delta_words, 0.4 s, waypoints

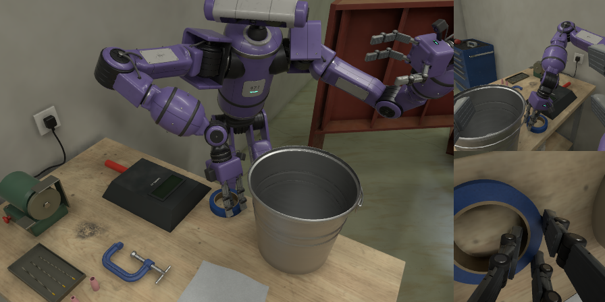R 11 803 771, 20 93 -31, 52 -37 -77, 18. L 396 362 843, -97 8 -21, -22 -23 95, 128. Camera 833, -1 60 80, 100 1 0

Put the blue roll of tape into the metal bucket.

R up 42 near 1 tipaway 0 close 18 L right 0
